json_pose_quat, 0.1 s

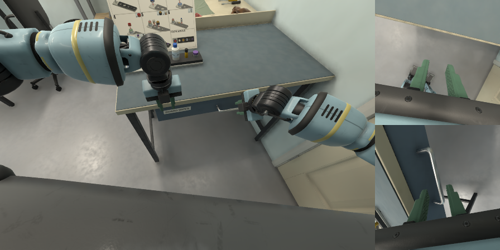R 619 -182 765, 55 17 -82, -78 -26 -57, 33. L 528 115 847, 10 -1 -100, 30 -95 4, 32. Base. Head 6 57. Camera 201 7 1243, 54 5 -84, 10 -100 0
{"right": {"position": [0.619, -0.182, 0.765], "rotation": [0.241, -0.773, 0.558, -0.180], "gripper": 0.033}, "left": {"position": [0.528, 0.115, 0.847], "rotation": [0.011, 0.987, 0.155, 0.047], "gripper": 0.032}, "base": [0.000, 0.000, 0.000], "head": [0.099, 1.000]}

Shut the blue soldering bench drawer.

{"right": {"position": [0.600, -0.186, 0.782], "rotation": [0.223, -0.796, 0.536, -0.170], "gripper": 0.050}, "left": {"position": [0.512, 0.123, 0.852], "rotation": [0.007, 0.989, 0.143, 0.047], "gripper": 0.052}, "head": [0.101, 0.998]}
